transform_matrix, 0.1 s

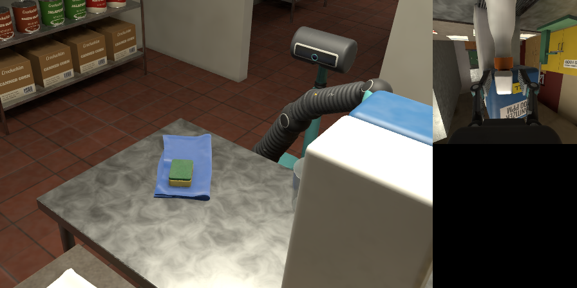R 463 554 1147, 86 41 -32, -43 90 0, 53. Camera 1377 789 1769, -66 -50 -56, -63 78 4
matrix: -0.287 -0.431 0.855 0.463 -0.137 0.902 0.409 0.554 -0.948 0.000 -0.318 1.147; gripper: 0.053

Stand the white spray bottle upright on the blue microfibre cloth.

matrix: -0.284 -0.432 0.856 0.472 -0.136 0.902 0.410 0.558 -0.949 0.000 -0.315 1.144; gripper: 0.052
